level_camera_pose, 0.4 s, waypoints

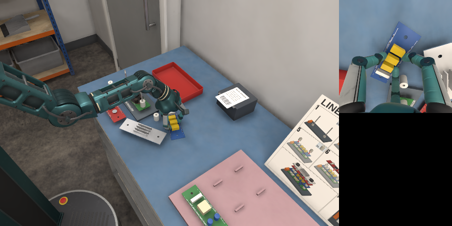R -3 772 654, 9 100 -1, -97 8 -24, 37, tips 0 -32 153, 21 12 151, -21 12 151. Base. Camera 790, -1 74 67, 100 1 0
R499693413509600499403508476037t500500500i500500500m500500500 B500500500

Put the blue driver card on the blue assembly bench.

R499691413509600499403508476060t500494499i512507502m485508502
